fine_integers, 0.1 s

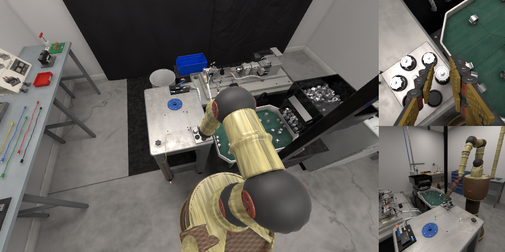R 522 -144 101, 43 -35 -83, -63 -78 0, 26. Base. Camera 42 169 1040, 50 -17 -85, -32 -95 0
52244,-14388,10102,26730,-9462,8089,2625,0,0,0

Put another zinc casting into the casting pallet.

52215,-14402,9063,26711,-9469,8090,41,15,-10,-1
